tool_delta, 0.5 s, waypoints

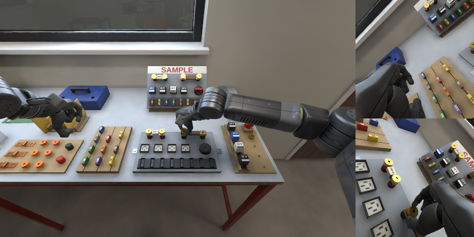R 26 448 410, 0 100 0, -58 0 81, 11, tips 16 28 123, 16 65 124, 6 43 73, -10 40 65, -21 39 59. L -332 348 329, 0 100 0, -1 0 -100, 19, tips 17 -23 107, 17 -71 108, 6 -43 74, -10 -40 66, -21 -39 60. Base. Head 0 40. Camera 511, 0 68 73, 100 0 0

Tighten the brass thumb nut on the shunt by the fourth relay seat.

R498499499500500500489t503532488i505470488m500500499r500500499l500500498 L500500500500500500499t500500500i500501500m500500499r500500500l500500500 B500500500
